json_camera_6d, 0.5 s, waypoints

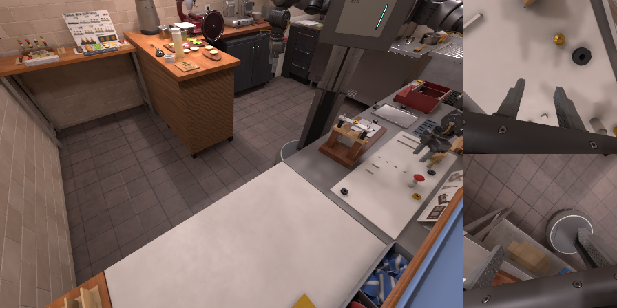R 218 -471 1025, -1 71 71, 2 -71 71, 110. L 899 9 920, -1 70 71, -13 71 -70, 44. Base. Camera 1580, 0 -70 -71
{"right": {"position": [0.218, -0.471, 1.025], "rotation": [-1.000, -0.018, 0.010, 0.020, -0.708, 0.706], "gripper": 0.110}, "left": {"position": [0.899, 0.009, 0.920], "rotation": [0.992, 0.098, -0.085, -0.129, 0.706, -0.696], "gripper": 0.044}, "base": [0.000, 0.000, 0.000]}

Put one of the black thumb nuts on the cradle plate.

{"right": {"position": [0.217, -0.470, 1.025], "rotation": [-1.000, -0.014, 0.003, 0.012, -0.707, 0.707], "gripper": 0.110}, "left": {"position": [0.945, 0.066, 0.888], "rotation": [0.999, -0.029, 0.032, 0.043, 0.706, -0.707], "gripper": 0.044}, "base": [0.000, 0.000, 0.000]}
